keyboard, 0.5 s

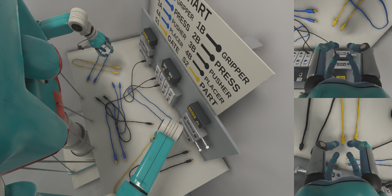R 126 698 147, 3 100 3, -9 -3 100, 31, tips 0 -23 123, 22 0 123, 0 22 123, -22 0 123. L -159 603 598, 40 90 17, -87 31 39, 31, tips 0 22 123, 22 0 123, 0 -22 123, -22 0 123. Base. Camera 764, 8 88 47, 100 -9 0

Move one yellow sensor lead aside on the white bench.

R> a6 f39 s9 i5 q1 l4
